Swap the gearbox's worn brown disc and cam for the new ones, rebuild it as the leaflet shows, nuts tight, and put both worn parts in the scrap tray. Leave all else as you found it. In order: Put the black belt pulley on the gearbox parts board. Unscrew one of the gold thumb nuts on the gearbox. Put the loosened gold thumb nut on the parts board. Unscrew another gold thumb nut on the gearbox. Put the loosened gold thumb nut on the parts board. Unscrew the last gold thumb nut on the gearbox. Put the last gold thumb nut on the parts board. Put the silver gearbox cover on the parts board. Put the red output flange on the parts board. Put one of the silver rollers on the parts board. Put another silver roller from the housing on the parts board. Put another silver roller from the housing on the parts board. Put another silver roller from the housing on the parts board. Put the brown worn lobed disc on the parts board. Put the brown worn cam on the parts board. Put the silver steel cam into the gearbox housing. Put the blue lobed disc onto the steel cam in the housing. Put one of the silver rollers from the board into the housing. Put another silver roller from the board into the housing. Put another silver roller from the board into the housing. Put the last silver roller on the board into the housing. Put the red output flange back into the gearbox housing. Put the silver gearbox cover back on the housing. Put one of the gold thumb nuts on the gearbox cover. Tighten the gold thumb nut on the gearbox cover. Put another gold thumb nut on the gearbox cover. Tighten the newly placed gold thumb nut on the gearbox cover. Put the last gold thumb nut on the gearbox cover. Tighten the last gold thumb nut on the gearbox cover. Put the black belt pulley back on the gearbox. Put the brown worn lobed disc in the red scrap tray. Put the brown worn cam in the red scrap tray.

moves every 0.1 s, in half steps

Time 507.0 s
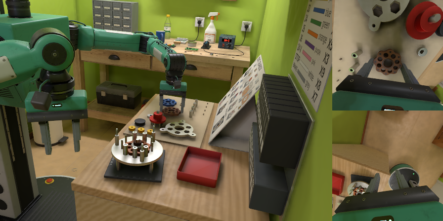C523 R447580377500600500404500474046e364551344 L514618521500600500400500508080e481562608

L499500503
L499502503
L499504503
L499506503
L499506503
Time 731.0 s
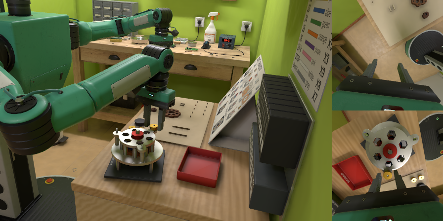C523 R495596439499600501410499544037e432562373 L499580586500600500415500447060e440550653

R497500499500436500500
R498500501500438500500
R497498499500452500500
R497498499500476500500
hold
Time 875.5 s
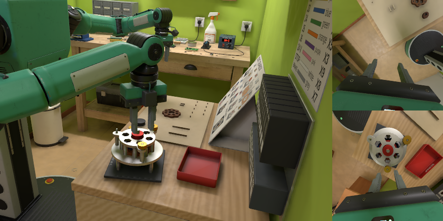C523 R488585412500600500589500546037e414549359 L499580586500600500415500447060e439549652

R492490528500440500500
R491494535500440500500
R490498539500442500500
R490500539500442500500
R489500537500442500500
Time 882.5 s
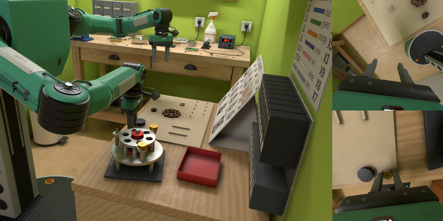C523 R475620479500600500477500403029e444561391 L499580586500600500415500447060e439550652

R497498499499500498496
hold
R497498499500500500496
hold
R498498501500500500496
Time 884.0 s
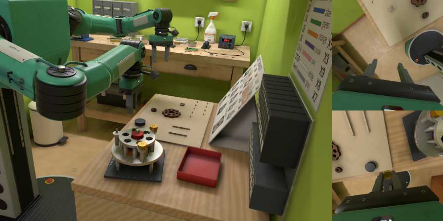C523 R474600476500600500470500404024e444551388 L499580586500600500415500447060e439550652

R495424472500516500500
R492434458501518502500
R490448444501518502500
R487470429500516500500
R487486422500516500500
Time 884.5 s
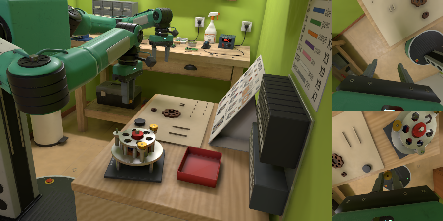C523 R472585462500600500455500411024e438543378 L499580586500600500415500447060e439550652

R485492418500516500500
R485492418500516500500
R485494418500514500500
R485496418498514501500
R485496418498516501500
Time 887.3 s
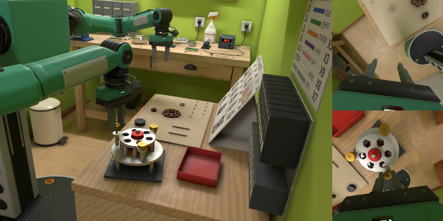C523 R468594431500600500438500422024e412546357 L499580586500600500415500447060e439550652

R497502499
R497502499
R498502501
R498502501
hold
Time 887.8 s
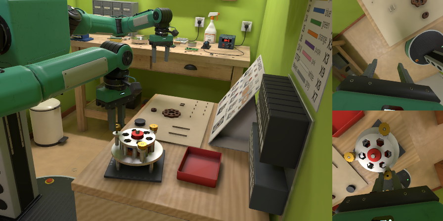C523 R468594432500600500438500422024e412546357 L499580586500600500415500447060e439550652

R497502499
R497502499
R497502499
R497502499
R498502501
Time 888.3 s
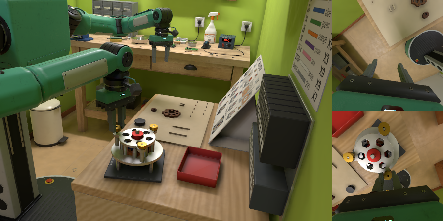C523 R468595431500600500438500422024e412547357 L499580586500600500415500447060e439550652

R498502501
hold
R497502499
hold
R498502501
hold
R497498499
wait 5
R498500501500500500490
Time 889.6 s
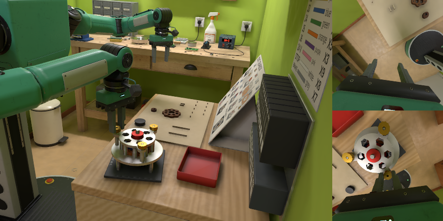C523 R468596431500600500438500422024e412547357 L499580586500600500415500447060e439550652

hold
hold
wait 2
R498500501502500499505
hold
hold
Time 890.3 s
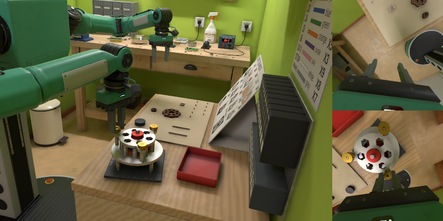C523 R468596431500600500438500422023e412547357 L499580585500600500415500447060e439550652

hold
hold
hold
R498500501500500500500
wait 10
R498500501500508500500
R498500501500520500500
R498500501500528500500
R498500501500532500500
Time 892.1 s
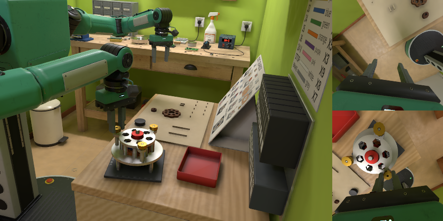C523 R468596431500600500431500428023e412547357 L499580585500600500415500447060e439550652

R498500501500532500500
R498500501500532500500
R498500501500532500500
R498500501500532500500
R498500501500532500500
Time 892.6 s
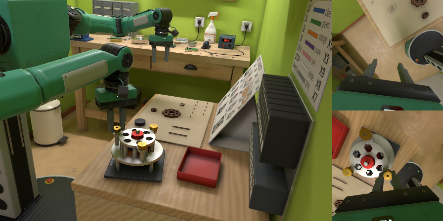C523 R468596431500600500412500453023e412548357 L499580585500600500415500447060e439550652

R498500501500532500500
R498500501500532500500
R498500501500532500500
R498500501500532500500
R498500501500532500500
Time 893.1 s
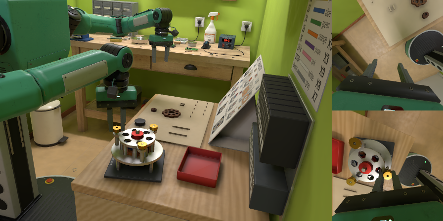C523 R468596431500600500402500480023e412549358 L499580585500600500415500447060e439550652

R498500501500532500500
R498500501500532500500
R498500501500532500500
R498500501500532500500
R498500501500526500500
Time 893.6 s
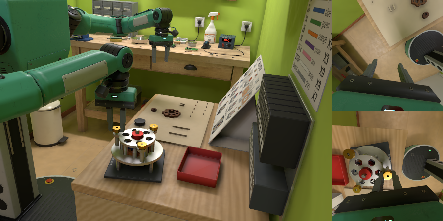C523 R468596431500600500400500509023e412549358 L499580585500600500415500447060e439550652

hold
hold
hold
R498500501500518500500
R498500501500550500500
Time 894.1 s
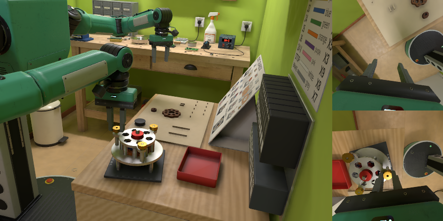C523 R468596431500600500402500519023e412550358 L499580585500600500415500447060e439550652

R498500501500574500500
R498500501500582500500
R498500501500582500500
R498500501500582500500
R498500501502582499500
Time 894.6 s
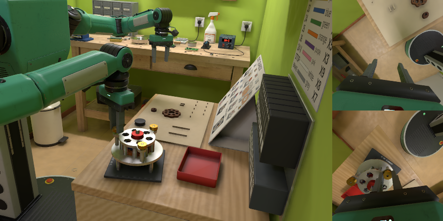C523 R468596431500600500432500573023e412552358 L499580586500600500415500447060e439550652

R498500501502582499500
R498500501500582500500
R498500501500582500500
R498500501502582499500
R498500501500582500500
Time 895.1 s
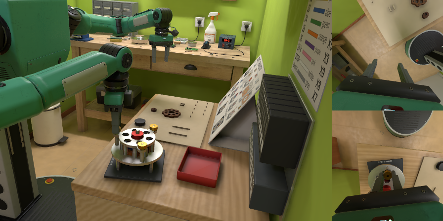C523 R468596431500600500508500600023e411554358 L499580586500600500415500447060e439550652

R498500501500582500500
R498500501502582499500
R498500501502582499500
R498500501500582500500
R498500501500582500500
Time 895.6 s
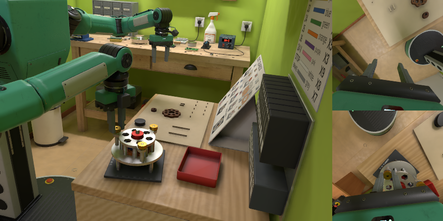C523 R468596431500600500574500567023e411556359 L499580586500600500415500447060e439550652

R498500501502582499500
R498500501502580499500
R498500501502580499500
R498500501502582499500
R498500501502564499500
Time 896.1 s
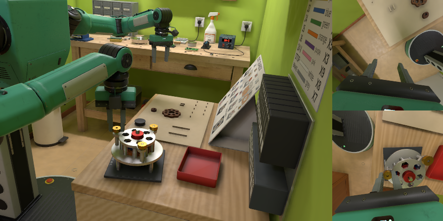C523 R468596431500600500600500500023e411559359 L499580586500600500415500447060e439550652

R498500501500532500500
hold
hold
R498498501500500500514
hold
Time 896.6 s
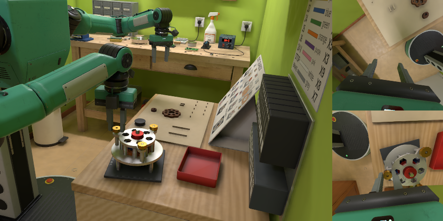C523 R468596432500600500599500485036e411559360 L499580586500600500415500447060e439550652

hold
hold
hold
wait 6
R497500499500486500500
R497500499500462500500
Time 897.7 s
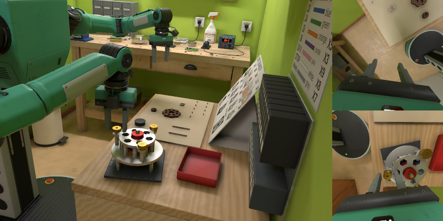C523 R468596432500600500600500493037e411559360 L499580586500600500415500447060e439550652

R497498499500444500500
R497498499500436500500
R499498498500436500500
R499498498499438498500
R497498499499438498500
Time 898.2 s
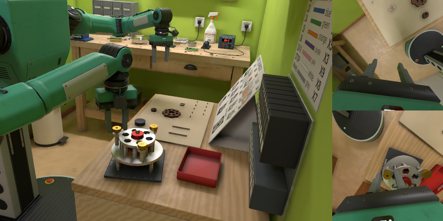C523 R468596431500600500590500543037e411558359 L499580586500600500415500447060e439550652

R497498499500436500500
R497498499500436500500
R497500499500436500500
R497500499500438500500
R498498501500438500500
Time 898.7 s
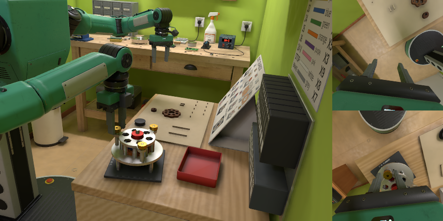C523 R468596431501600500547500588037e411557359 L499580586500600500415500447060e439550652

R498498501500436500500
R497498499500436500500
R497498499500438500500
R497498499500438500500
R498500501502436499500
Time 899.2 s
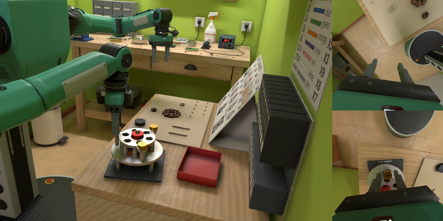C523 R468596431500600500491500600037e411556359 L499580586500600500415500447060e439550652

R497500499502436499500
R497498499500438500500
R498498501499438498500
R498498501500436500500
R497500499500436500500
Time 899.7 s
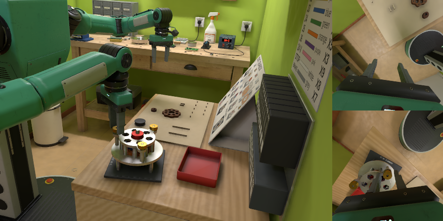C523 R468596432501600500442500581037e411555358 L499580586500600500415500447060e439550652

R497498499500438500500
R498498501500438500500
R498498501500436500500
R499500498499436498500
R499498498499438498500
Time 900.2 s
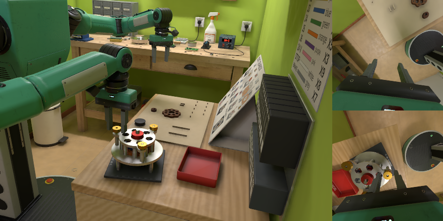C523 R468596431501600500405501531037e411554358 L499580586500600500415500447060e439550652

R497498499500452500500
R497498499500476500500
hold
hold
R498500501500500500500
hold
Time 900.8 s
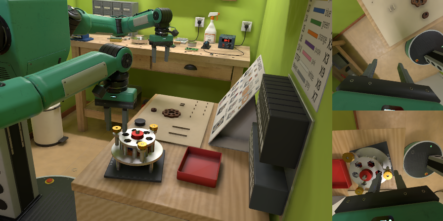C523 R468596431501600500401500515037e411553358 L499580586500600500415500447060e439550652

hold
R497498499
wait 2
R498498501500500500496
hold
R497498499500500500496
R497498499500500500496
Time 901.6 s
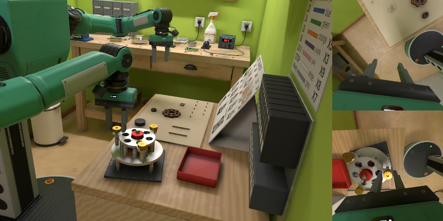C523 R468596431500600500401500515029e411553358 L499580586500600500415500447060e439550652

R497498499500500500496
R497500499500500500496
R497500499500500500496
R498500501502500499496
R498498501502500499496
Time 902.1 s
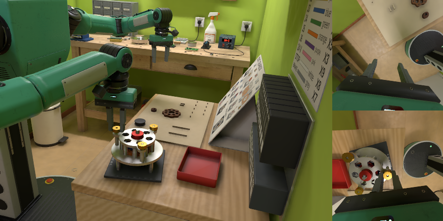C523 R468596431500600501401500515024e411553358 L499580586500600500415500447060e439550652

hold
R498498501500500500496
hold
hold
R497498499500500500505
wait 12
R497498499500518500500
R497498499500550500500
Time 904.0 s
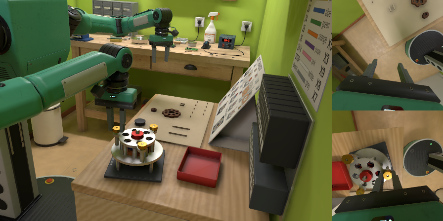C523 R468596431500600501402500519023e411554358 L499580586500600500415500447060e439550652

R497498499500572500500
R497498499500580500500
R497498499500582500500
R497498499500582500500
R497498499500582500500
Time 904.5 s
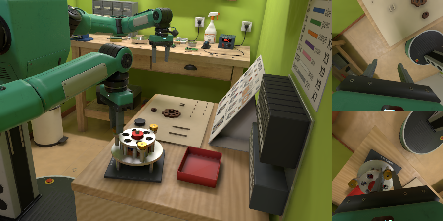C523 R468596431501600500444500583023e411556359 L499580586500600500415500447060e439550652

R497498499500582500500
R498498501500582500500
R498498501500582500500
R497498499500580500500
R497498499500580500500
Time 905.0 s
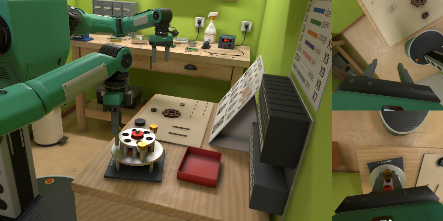C523 R468596431500600500515500599023e411558359 L499580586500600500415500447060e439550652

R497498499500582500500
R497498499502582499500
R498498501502582499500
R498498501500582500500
R498498501500582500500
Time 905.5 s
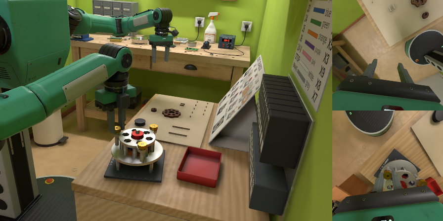C523 R468596431500600500579500562023e411560360 L499580585500600500415500447060e439550652

R497498499500582500500
R497498499500582500500
R497498499500580500500
R497498499500580500500
R497498499500564500500
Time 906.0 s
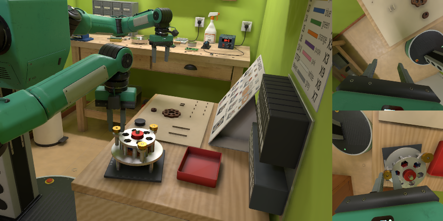C523 R468596431500600500600500493023e411563361 L499580586500600500415500447060e439550652

R497498499500532500500
hold
hold
R497498499500500500515
R497498499500500500513
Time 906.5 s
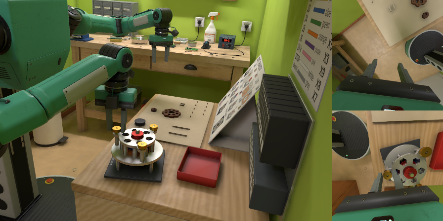C523 R468596431500600500599500485038e411564361 L499580586500600500415500447060e439550652

hold
hold
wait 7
R498500501500486500500
R498500501500462500500
R497498499500444500500
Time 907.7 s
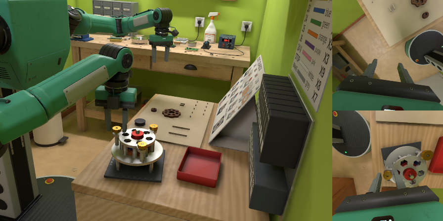C523 R468596432500600499600500498036e412564361 L499580586500600500415500447060e439550652

R497498499500438500500
R497498499500436500500
R499498498499436498500
R499498498499436498500
R498498501500438500500
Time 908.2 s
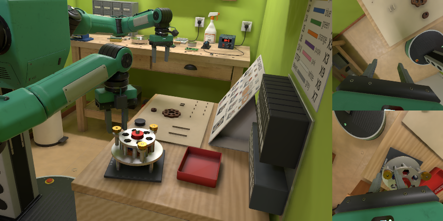C523 R468596431501600499585500553036e411562360 L499580586500600500415500447060e439550652

R498498501500438500500
R498498501500436500500
R497500499500436500500
R497500499500438500500
R497498499500438500500
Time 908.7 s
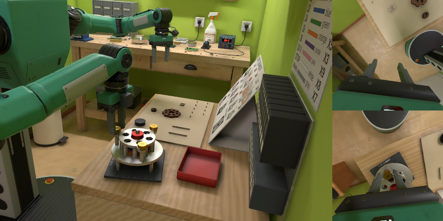C523 R468596431501600499542500591036e411560360 L499580586500600500415500447060e439550652

R497498499500436500500
R497498499500436500500
R497498499500438500500
R497498499500438500500
R497500499502436499500
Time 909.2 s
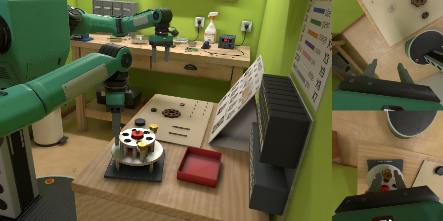C523 R468596431501600499485501599036e411559359 L499580586500600500415500447060e439550652

R498500501502436499500
R498498501500438500500
R497498499500438500500
R497498499500436500500
R497498499499436498500
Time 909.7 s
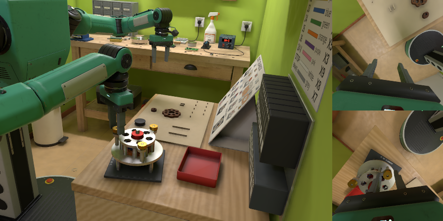C523 R468596431501600500437500578036e411558359 L499580586500600500415500447060e439550652

R498498501499438498500
R498498501500438500500
R498498501500436500500
R499500498500436500500
R497500499500452500500
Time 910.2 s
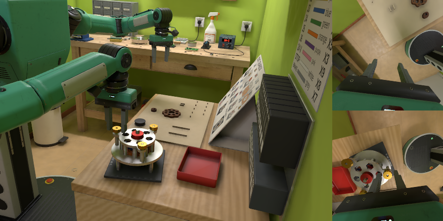C523 R468596432501600500403501525036e411556359 L499580586500600500415500447060e439550652

R497498499500476500500
hold
hold
hold
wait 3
R498500501500500500496
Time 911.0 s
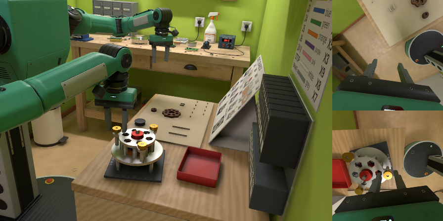C523 R468596431501600500401501514036e411556359 L499580586500600500415500447060e439550652

hold
R498498501500500500496
R497498499
R497498499500500500496
hold
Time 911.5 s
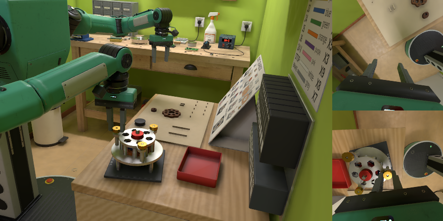C523 R468596432500600500401500514025e411556359 L499580586500600500415500447060e439550652

R497498499500500500496
hold
R497498499500500500496
hold
hold
R497498499500500500505
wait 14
R497498499500518500500
R497498499500550500500
R497498499500572500500
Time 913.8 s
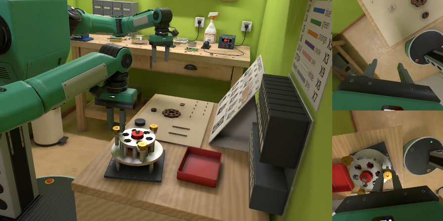C523 R468596432500600500405500530023e411557359 L499580586500600500415500447060e439550652

R497498499500580500500
R497498499500582500500
R497498499500582500500
R497498499500582500500
R497498499500582500500
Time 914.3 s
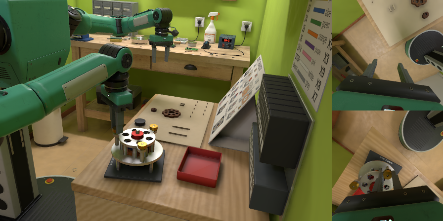C523 R468596432501600500444500583023e411559359 L499580586500600500415500447060e439550652

R497498499500582500500
R497498499500582500500
R497498499500582500500
R497498499500582500500
R497498499500580500500
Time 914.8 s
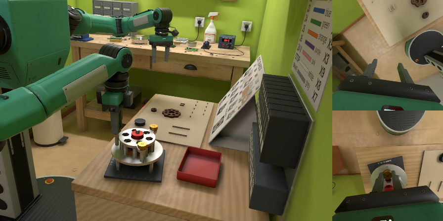C523 R468596431500600500523500597023e411561360 L499580586500600500415500447060e439550652

R497498499499580498500
R497498499499582498500
R497498499500582500500
R497498499502582499500
R497498499502582499500
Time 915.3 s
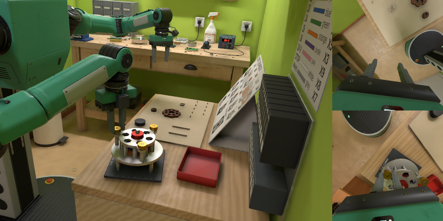C523 R468596431500600499583500556024e411564361 L499580586500600500415500447060e439550652

R497498499500582500500
R497498499500582500500
R497498499500582500500
R497498499500564500500
R497498499500532500500
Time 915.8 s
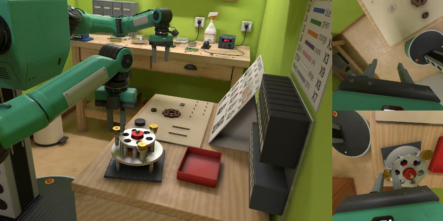C523 R468596431500600499599500489023e411567362 L499580586500600500415500447060e439550652

hold
hold
R497498499500500500515
R497498499500500500513
hold
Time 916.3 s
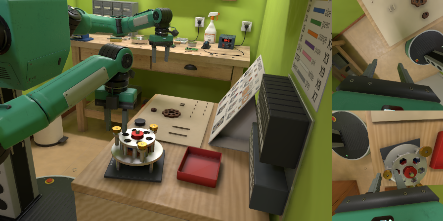C523 R468596431500600499599500485038e411567362 L499580586500600500415500447060e439550652

hold
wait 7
R498500501500486500500
R498500501500462500500
R497498499500444500500
R497498499500438500500
